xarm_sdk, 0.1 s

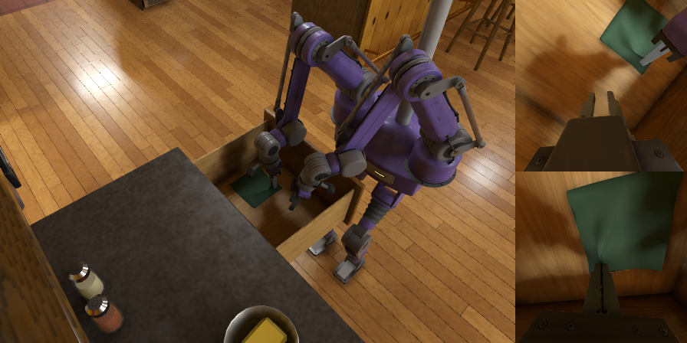R 299 -204 22, -15 4 -99, -23 -97 0, 2. L 337 -66 76, 11 -24 -97, -72 -69 9, 23. Camera 919 422 1149, -42 -49 -77, -77 64 1
right.set_servo_cartesian([299.1, -203.6, 21.9, -179.9, 9.0, -13.1])
right.set_gripper_position(18)
left.set_servo_cartesian([336.9, -66.0, 76.0, 175.0, -14.3, -44.9])
left.set_gripper_position(239)

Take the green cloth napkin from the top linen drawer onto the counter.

right.set_servo_cartesian([309.4, -213.4, 46.9, -179.6, 8.6, -14.5])
right.set_gripper_position(0)
left.set_servo_cartesian([336.7, -66.1, 76.3, 175.0, -14.4, -44.9])
